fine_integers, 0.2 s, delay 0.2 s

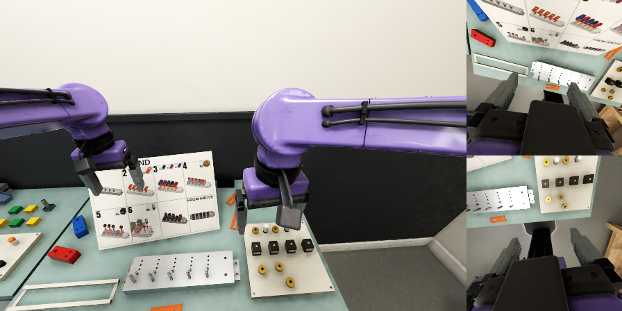R 341 -113 318, 0 0 -100, 0 -100 0, 94. L 513 227 295, 0 0 -100, 0 -100 0, 94. Base. Head -9 35. Camera 138 -14 626, 81 -13 -57, -15 -99 0
34068,-11277,31791,31413,19,-11,9400,51296,22705,29523,31406,0,-9,9400,0,0,0,-1549,6084

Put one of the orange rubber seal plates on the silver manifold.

34025,-11281,31806,31413,22,9,9400,51258,22695,29545,31410,-7,-3,9400,511,54,2226,-1549,6084
